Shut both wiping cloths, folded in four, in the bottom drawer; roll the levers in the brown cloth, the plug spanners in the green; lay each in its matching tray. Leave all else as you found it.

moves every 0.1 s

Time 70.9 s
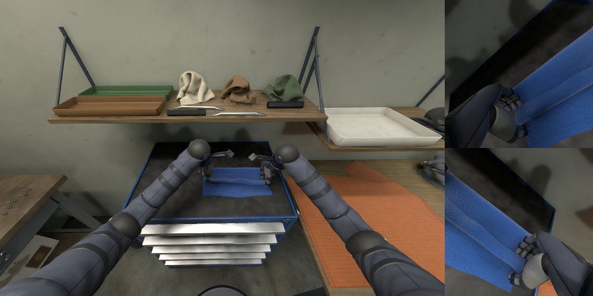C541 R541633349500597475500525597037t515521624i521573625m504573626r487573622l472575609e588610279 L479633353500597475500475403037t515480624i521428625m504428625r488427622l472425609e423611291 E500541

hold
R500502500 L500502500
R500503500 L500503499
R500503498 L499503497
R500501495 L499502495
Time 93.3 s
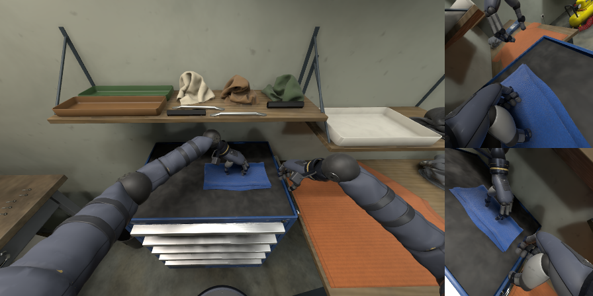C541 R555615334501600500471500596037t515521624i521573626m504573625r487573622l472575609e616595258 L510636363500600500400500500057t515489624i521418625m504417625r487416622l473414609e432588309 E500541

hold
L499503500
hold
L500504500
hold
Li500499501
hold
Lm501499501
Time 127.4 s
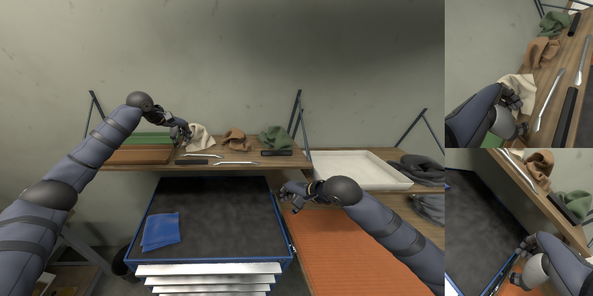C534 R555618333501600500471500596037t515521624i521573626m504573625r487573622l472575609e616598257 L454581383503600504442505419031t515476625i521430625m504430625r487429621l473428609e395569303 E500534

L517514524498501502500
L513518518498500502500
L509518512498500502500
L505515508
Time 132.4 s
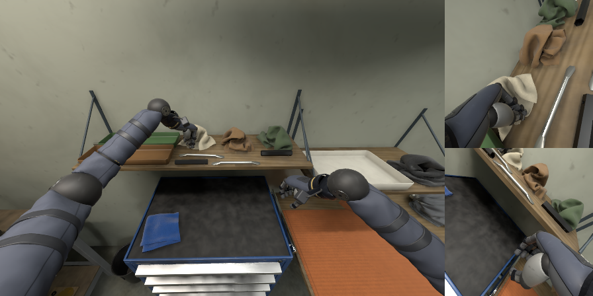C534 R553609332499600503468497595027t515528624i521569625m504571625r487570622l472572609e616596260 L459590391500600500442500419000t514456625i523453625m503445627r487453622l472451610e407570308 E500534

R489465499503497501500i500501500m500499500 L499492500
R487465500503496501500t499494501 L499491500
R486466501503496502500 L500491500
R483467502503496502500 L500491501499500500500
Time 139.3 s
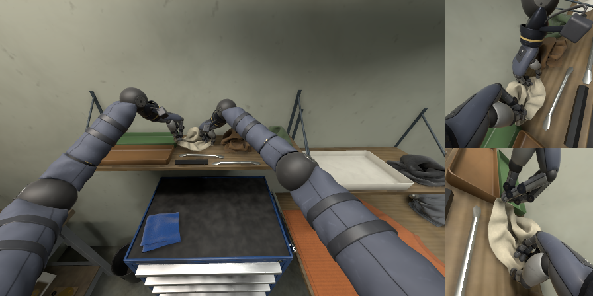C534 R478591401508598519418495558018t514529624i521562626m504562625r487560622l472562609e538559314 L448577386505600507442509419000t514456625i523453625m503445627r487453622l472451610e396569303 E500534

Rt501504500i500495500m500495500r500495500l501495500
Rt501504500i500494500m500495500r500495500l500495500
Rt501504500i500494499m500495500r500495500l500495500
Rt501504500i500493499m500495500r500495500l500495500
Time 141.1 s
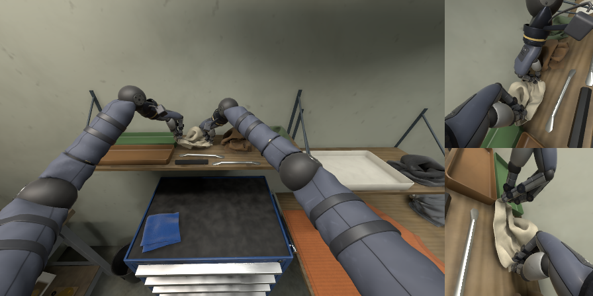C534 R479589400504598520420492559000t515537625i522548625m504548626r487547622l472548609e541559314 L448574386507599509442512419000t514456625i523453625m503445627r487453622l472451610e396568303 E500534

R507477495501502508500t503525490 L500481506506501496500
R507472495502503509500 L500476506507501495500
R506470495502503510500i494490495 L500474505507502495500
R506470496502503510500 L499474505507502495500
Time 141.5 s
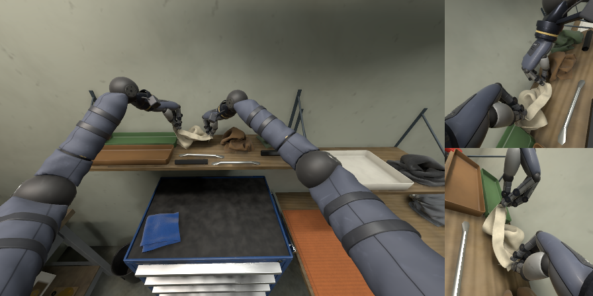C534 R481576398492597523424479562000t515539624i524549625m504546625r487547622l472548609e551558315 L448564390515597519441524423000t514456625i523453625m503444627r487453622l472451610e396566304 E500534

R506469497502503509500i494488495 L498475506507501495500
R507469497502503508500 L498475505506501495500t504475490
R507468496503503508500i499485494 L500474503505501496500
R507468495503502507500 L500474502505502496500
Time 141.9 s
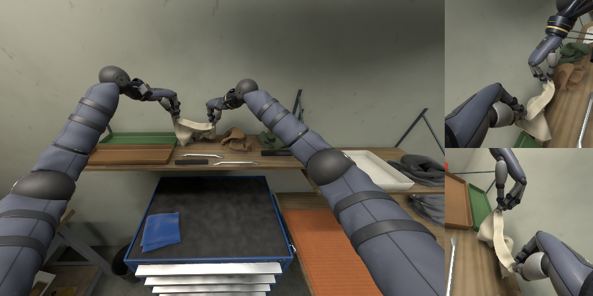C534 R484563397481594527430467564000t513539624i517550625m504546625r487547622l472548609e558557314 L448553392521594527442534426000t514456625i523453625m503444627r487453622l472451610e396563304 E500534

R507468495503502507500 L501475501505502496500e500491501
R506468495503502507500e513491500 L501475501505501496500e499489501
R505468495503503507500 L500474502505501496500
R505468495502503507500 L500473502505501496500
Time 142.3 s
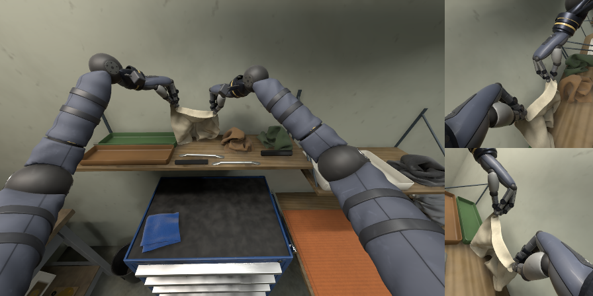C534 R486549395473591532437458565000t513539625i518550625m504546625r487547622l472548609e563554314 L449542393528590533443543430000t514456625i523453625m503444627r487453622l472451610e397559305 E500534

R505469496502502507500 L501474501505501496500
R504469496504502506500 L501474500505501496500
R502469495505502506500 L501474499505501496500
R501469494504502505500 L501474498505501496500
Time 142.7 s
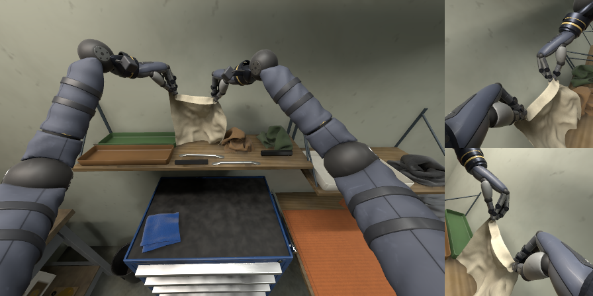C534 R487535393466586538443449564000t513539625i518550625m504546625r487547622l472548609e565551313 L449530393533586539445551434000t514456625i523453625m503444627r487453622l472451610e398556306 E500534

R502468494505501505500 L501473496505500496500
R503468495505501504500 L501474495505500496500
R504470496505502504500 L502475495505500496500
R503471495505502504500 L502476496505500496500
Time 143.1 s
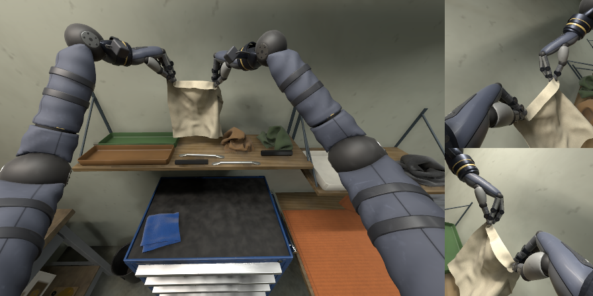C534 R488522392461580545448441561000t514539625i518550625m504546625r487547622l472548609e566547313 L450519392538581545448559439000t514456625i523453625m503444627r487453622l472451610e399553306 E500534

R502474495504501504500 L502479497505500496500
R500479496503501503500 L501483497503500497500
R500484498503501502500 L500487497502500498500
R500491499
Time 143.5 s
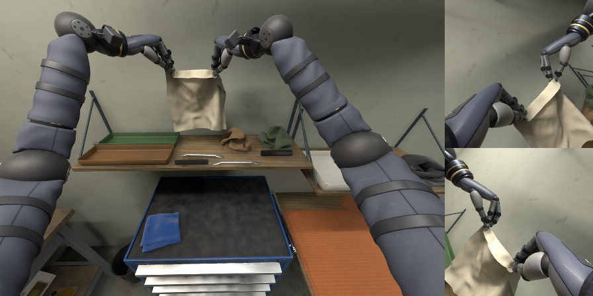C534 R488514391459577549451436559000t514539625i518550625m504546625r487547622l472548609e566544313 L450512391541577548450564441000t514456625i523453625m503444627r487453622l472451610e399551306 E500534

L500498499501500499500
R500500500500500501500 L500500500
hold
hold
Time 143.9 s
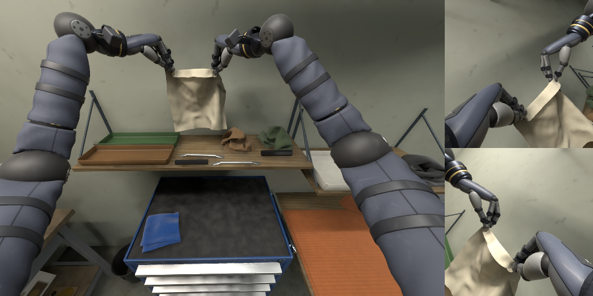C534 R488513390459576549451436559000t514539625i518550625m504546625r487547622l472548609e566544313 L450512391542576549451565442000t514456625i523453625m503444627r487453622l472451610e399551306 E500534

hold
hold
hold
hold
hold
hold
R500500500
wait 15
R503500500 L497500500
R506500500 L495500500
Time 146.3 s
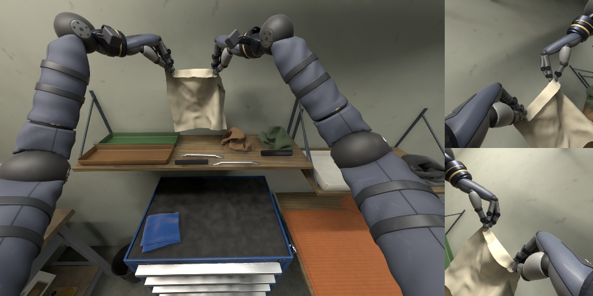C534 R488513391459576549451436559000t514539625i518550625m504546625r487547622l472548609e566544313 L450512391542576549451565442000t514456625i523453625m503444627r487453622l472451610e399551306 E500534

R507499500 L494500500
R506499500 L494499499
R505500499 L494499499
R505500499 L494500499
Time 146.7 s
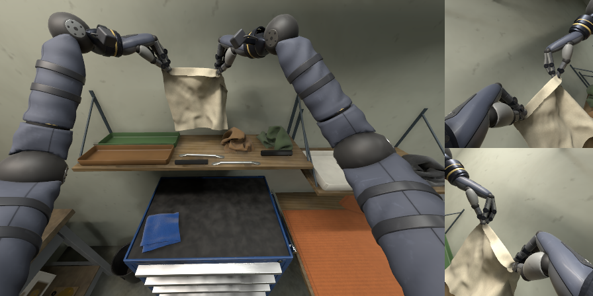C534 R491513391459576549451435559000t514539625i518550625m504546625r487547622l472548609e568544312 L447512391542576549451565442000t514456625i523453625m503444627r487453622l472451610e398551305 E500534

R506500499 L494500500
R507500500 L494500500m501511495
R499500500 L502499500
R497499500
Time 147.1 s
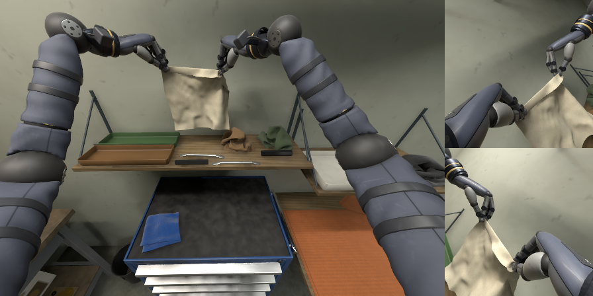C534 R492513391459576549451436559000t514539625i518550625m504546625r487547622l472548609e568545312 L446512391542576549451565442000t513455625i523453625m503444627r487453622l472451610e398551305 E500534

hold
hold
L500500499
hold
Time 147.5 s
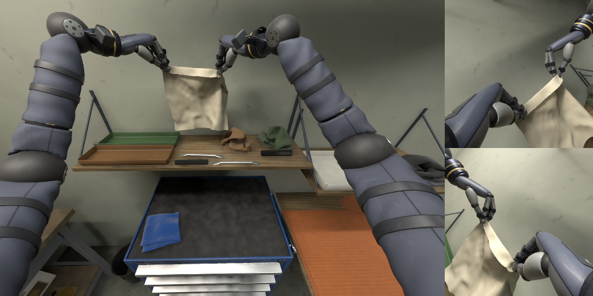C534 R492513391459576549451436559000t514539625i518550625m504546625r487547622l472548609e568545312 L447512391542576549451565442000t513455625i523453625m503444627r487453622l472451610e398551305 E500534

hold
hold
hold
hold
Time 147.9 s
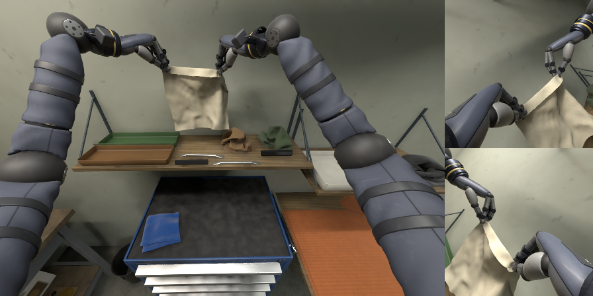C534 R491513391459576549451436559000t514539625i518550625m504546625r487547622l472548609e568545312 L447512391542576549451565442000t513455625i523453625m503444627r487453622l472451610e398551305 E500534

hold
hold
hold
hold
hold
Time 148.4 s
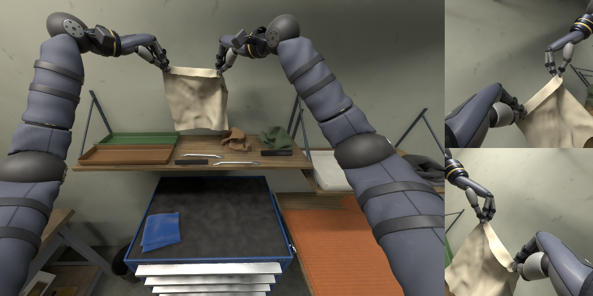C534 R491513391459576549451436559000t514539625i518550625m504546625r487547622l472548609e568545312 L447512391542576549451565442000t513455625i523453625m503444627r487453622l472451610e398551305 E500534

hold
hold
hold
hold
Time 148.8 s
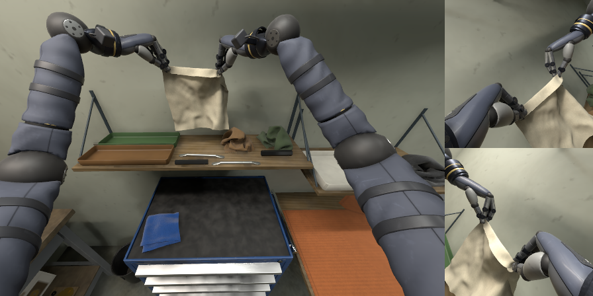C534 R491513391459576549451436559000t514539625i518550625m504546625r487547622l472548609e568545312 L447512391542576549451565442000t513455625i523453625m503444627r487453622l472451610e398551305 E500534

R501500491 L501500492
R502500481 L502500482
R503499472 L503499472
R504499464 L504499464
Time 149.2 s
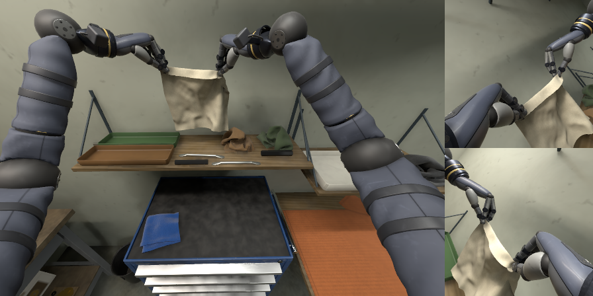C534 R492513382458576550452435559000t514539625i518551625m504546625r487547622l472548609e572546311 L448512382542576549451565442000t513455625i523453625m503444627r487453622l472451610e394554303 E500534

R506500458 L506500458
R508502455 L508503456
R510503456499499499500 L510505455499500501500
R513504458 L511506456499501501500
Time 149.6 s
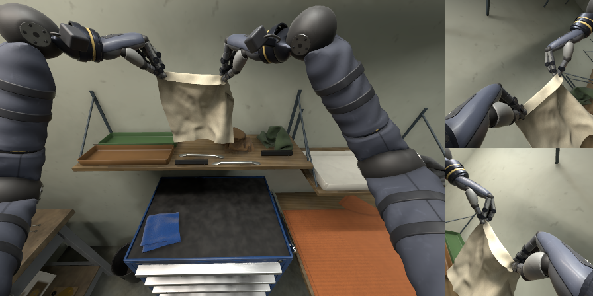C534 R495514365459576550451435559000t514539625i518551625m504546625r487547622l472548609e581549309 L451513366541576550451565442000t513455625i523453625m503444627r487453622l472451610e387558298 E500534

R515507460498497498500e524501489 L513510458498503502500
R517512461497494496500 L515514461496506503500
R518518465496492496500 L517520465495508504500
R518524469495492496500 L518524469496508504500e494506493
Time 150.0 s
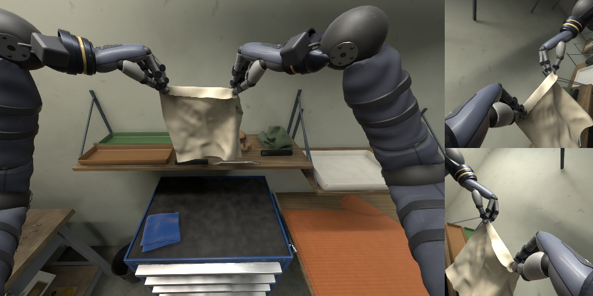C534 R503520347458580543444440557000t514539625i518551625m504546625r487547622l472548609e592552304 L458521347541580543443559443000t513455625i523453625m503444627r487453622l472451610e382561295 E500534

R518529473495492496500 L517529474496508504500
R517532475495492495500 L516532477495508504500
R515537479495492495500 L516536481495508504500
R514539483496493496500 L515539485496507504500
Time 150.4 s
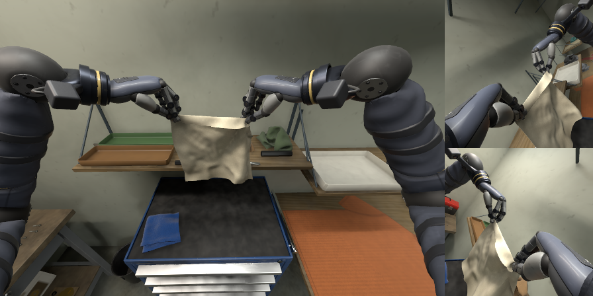C534 R510536336460585533434448554000t514539625i518551625m504546625r487547622l472548609e602561296 L465536337541585533433552447000t513455625i523453625m503444627r487453622l472451610e380568291 E500534

R512541489497494497500 L513542489497505504500
R511542493497496497500 L511542492498504503500
R509543494498497497500 L510543493498503502500
R507544494498497497500 L509544494498503502500
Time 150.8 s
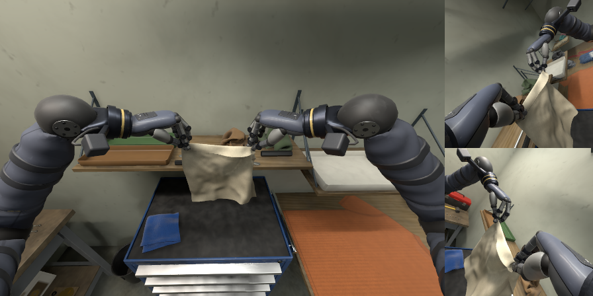C534 R514554333461588528429452551000t514539625i518551625m504546625r487547622l472548609e610571287 L469555333539588528428548449000t513455625i523453625m503445627r487453622l472451610e379577287 E500534

R507545495498496497500 L507544494498503503500
R507545495498496497500 L505544495498503503500
R506545495498497498500 L505545495498503502500
R506545495498498498500 L505545495498502502500
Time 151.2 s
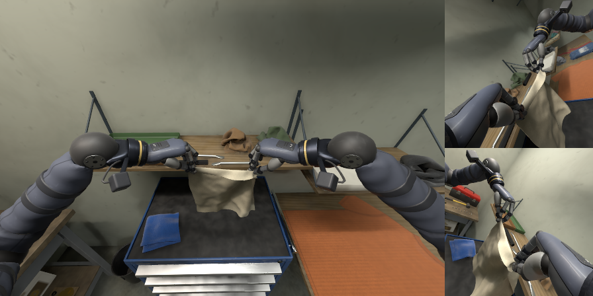C534 R517574330463590524425456549000t514539625i518551625m504546625r487547622l472548609e615579277 L472574331537590524425544451000t513455625i523453625m503445627r487453622l472451610e377586280 E500534

R506545494 L504544495499501501500
R506544493 L503544495
R505545493 L503545494
R505546494 L502544494
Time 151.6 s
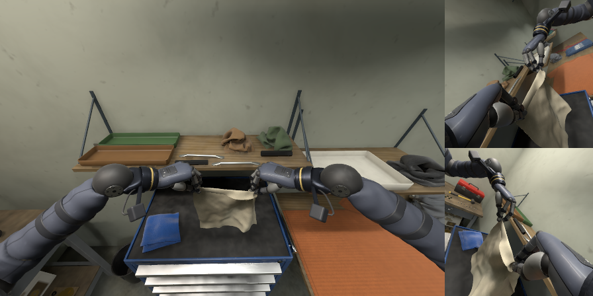C534 R519594328464590523424457549000t514539625i518551625m504546625r487547622l472548609e619585266 L474594328537590523424543451000t513455625i523453625m503445627r487453622l472451610e375594271 E500534

R504543496 L501541495
R502538497 L501537496
R501530498 L500530497
R501522499 L500522498
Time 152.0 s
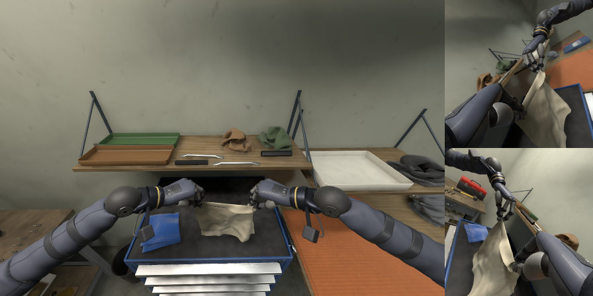C534 R520609326464590523424457549000t514539625i518551625m504546625r487547622l472548609e620589259 L474608326537590523424543451000t513455625i523453625m503445627r487453622l472451610e375600263 E500534

R501512499 L500511499
L500503500
hold
hold
